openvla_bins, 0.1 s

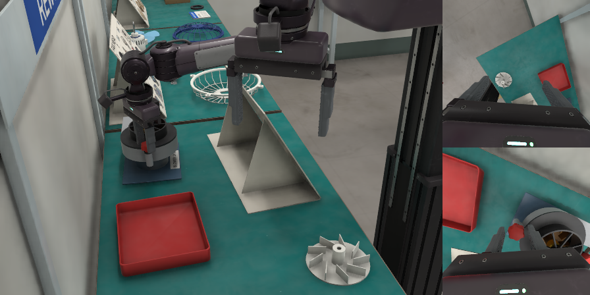R -194 -10 1252, 4 86 50, -59 -39 71, 46. L 80 -38 667, 4 86 50, -94 -14 32, 110. Base. Camera 1514, -4 -86 -50

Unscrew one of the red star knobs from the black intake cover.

128 128 128 128 128 128 15 128 128 128 128 128 128 255 128 128 128
